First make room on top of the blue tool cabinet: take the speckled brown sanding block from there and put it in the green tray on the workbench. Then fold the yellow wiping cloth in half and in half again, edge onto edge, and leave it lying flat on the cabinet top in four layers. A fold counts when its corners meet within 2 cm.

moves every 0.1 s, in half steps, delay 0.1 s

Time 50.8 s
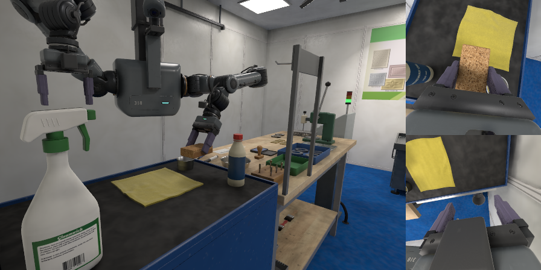C510 R412507397501600499431500427094e357426449 L498549444463581455423500564065e568477533

L556498566
L558500564502504500500
L560504564
L561504561
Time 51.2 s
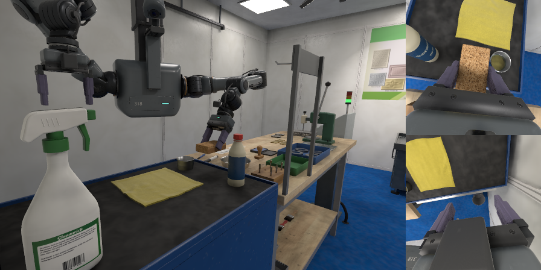C510 R412507397501600499431500427094e357427449 L511549458461581457426500568065e572478553

L561504559
L560506555500500500500
L560506553
L559508551
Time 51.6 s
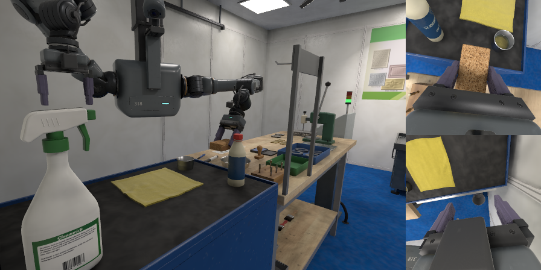C510 R412507397501600499431500427094e357427449 L525550471461581457427500568065e572483573

L556510548
L553510542
L551510541
L549510539
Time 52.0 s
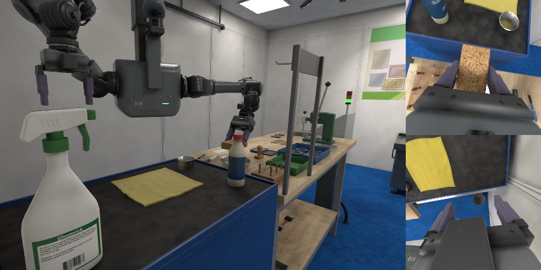C510 R412507397501600499431500427094e357427449 L537552482461581457427500568065e569487586

L548510537
L543508534
L539506531
L522504520
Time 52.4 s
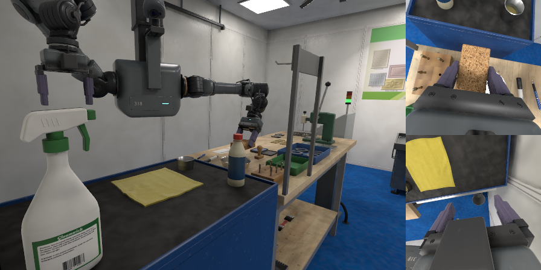C510 R412507397501600499431500427094e357427449 L547554490461581457427500568065e566489594

hold
hold
hold
B500501500
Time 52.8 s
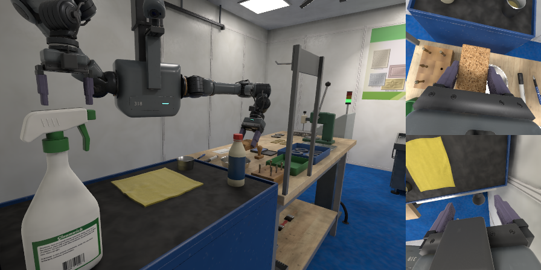C510 R412507397501600499431500427094e357427449 L550555493461581457427500568065e565490596

B497507500
B493519500
B488533501
B484545501
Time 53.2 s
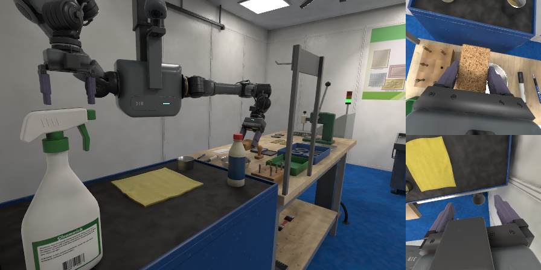C510 R414507399501600499431500427094e360427452 L552555495460581457427500568065e568490599

B482552501
B481555501
B481555501
B482552500
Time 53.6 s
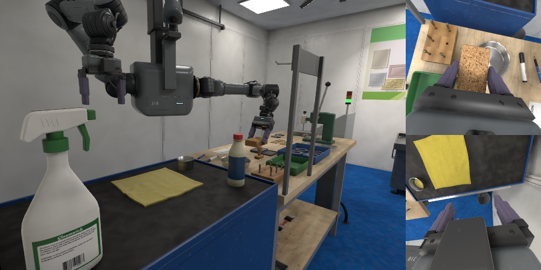C510 R430507417501600499432500427094e376427468 L569554513461581457426500568065e583490616

B484544500
B488534501
B493520501
B497507500
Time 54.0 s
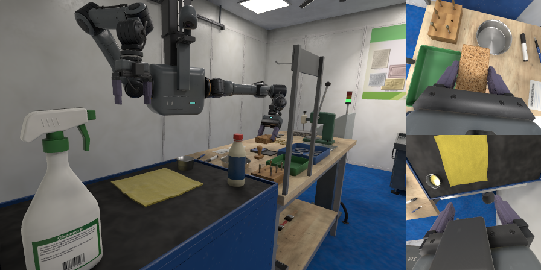C510 R445508433501600500432500427094e390427484 L583554529461581457426500567065e598490632

hold
hold
hold
hold
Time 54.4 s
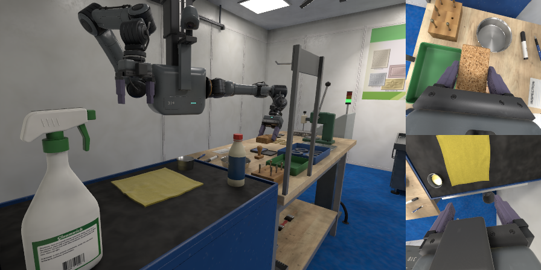C510 R446507434501600499432500427094e392427485 L584555530461581457426500567065e599490634

hold
hold
L518504488
L536508477
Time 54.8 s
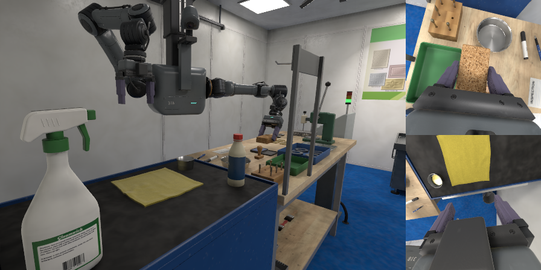C510 R446507434501600499432500427094e392427485 L584554530461581457426500567065e599490634

L547512468
L551516468
L549524468
L548530466
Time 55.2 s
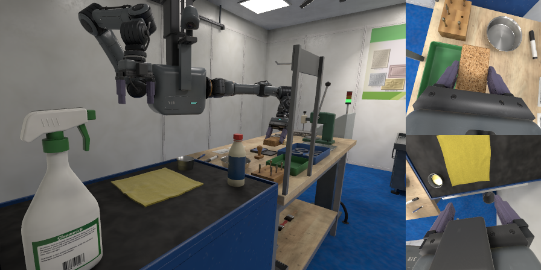C510 R446507434501600499432500427094e392427485 L593557524460581457426500568065e602488626

L544536463500500500500
L538540464
L535550469
L532556475
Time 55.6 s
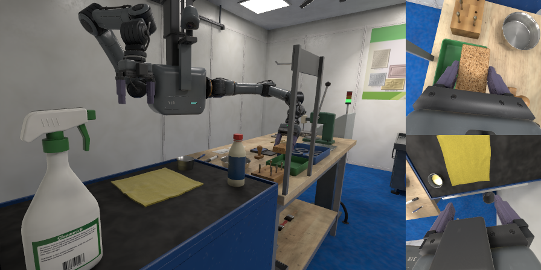C510 R446507434501600499432500427094e392427485 L603565516460581457427500568065e605488615

L520558486
L505558495
L500554500
L500544500e501506484
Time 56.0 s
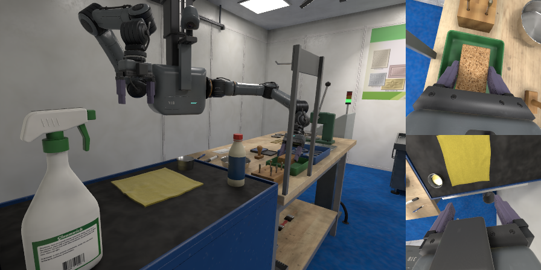C510 R446507434501600499432500427094e392427485 L607578513460581457427500568065e606491607

Re500500500 L502526500
Le501498496
Re503508504
Le502494498
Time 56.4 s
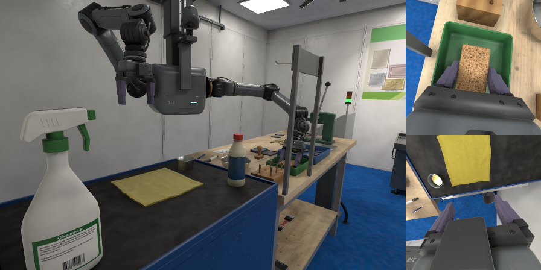C510 R446508434501600500432500427094e391426485 L608584512460581457426500568065e606492605

hold
hold
hold
hold
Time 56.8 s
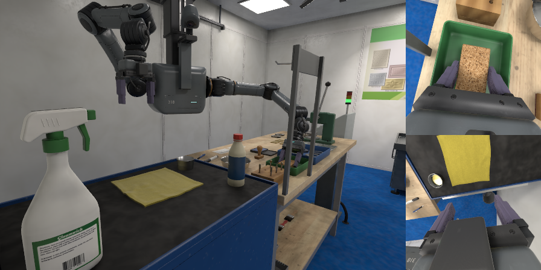C510 R446507434501600499432500427094e391426485 L607584512461581457426500568065e607491605

L498502500500500500517
hold
hold
L500500500
hold
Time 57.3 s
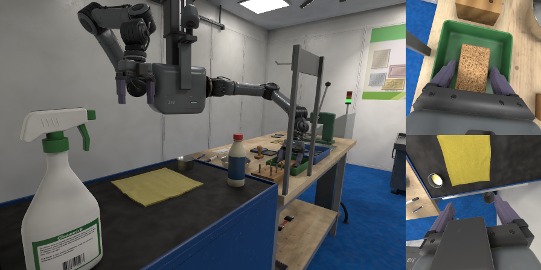C510 R446507434501600499432500427094e391426485 L607584512461581457426500568082e607492605

hold
hold
hold
L505468505
L508436511502500500500
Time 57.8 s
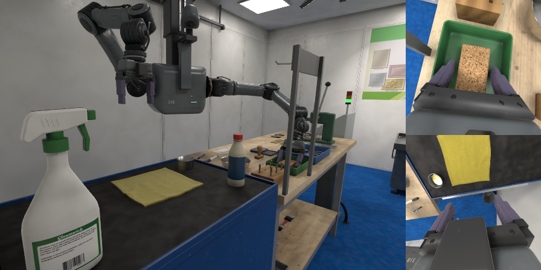C510 R446507434501600499432500427094e391426485 L607583513460581457426500568082e607491605

L505426513504498499500
L492432512508494500503
L473436518516486499500
L462440524522478500500
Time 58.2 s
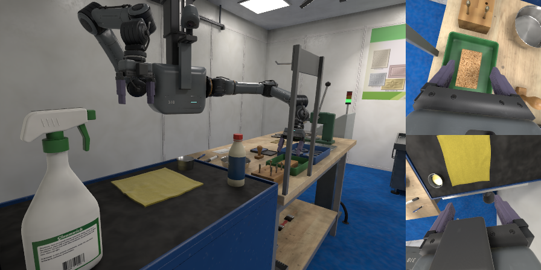C510 R446507434501600499432500427094e391426485 L607568515463583459424497565082e606487611

L458450527524474499500
L460460522523472502496
L466470515519472502500
L471476510517474503500
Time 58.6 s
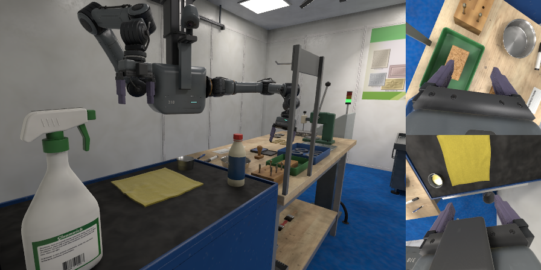C510 R446507434501600499432500427094e391426485 L598557521470589467412488547085e605485616

L472480503515474503500
L474482501513474504500
L472482502513474504500
L472482502513474504500
